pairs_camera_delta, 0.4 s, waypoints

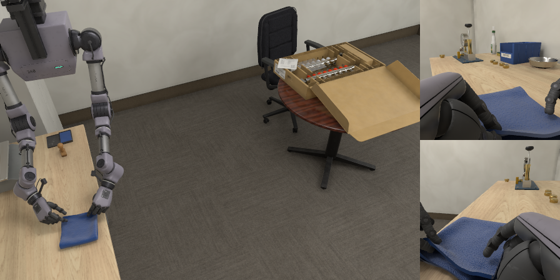R -673 354 1613, 66 49 56, 32 50 -81, 25, tips 15 19 124, 23 74 125, 5 44 73, -11 40 66, -27 37 59. L -553 340 1615, -53 81 26, -18 -41 89, 0, tips 14 -37 126, 21 -49 125, 5 -45 62, -12 -43 56, -28 -40 50. Base. Camera 1322, -4 -76 -65

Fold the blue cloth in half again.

R: position x=-1 y=-1 z=+2 rotation rx=-0.7 ry=+0.2 rz=-0.2 grip=-1 thumb thumb_x=+0 thumb_y=+0 thumb_z=+0 index index_x=+0 index_y=-1 index_z=+0 middle middle_x=+0 middle_y=+0 middle_z=+1 ring ring_x=+0 ring_y=+0 ring_z=+0 little little_x=+0 little_y=+0 little_z=+0 | L: position x=+0 y=+0 z=+0 thumb thumb_x=+3 thumb_y=-18 thumb_z=-6 index index_x=-1 index_y=+13 index_z=-6 middle middle_x=+0 middle_y=+0 middle_z=+1 ring ring_x=+0 ring_y=+0 ring_z=+0 little little_x=+0 little_y=+1 little_z=+1
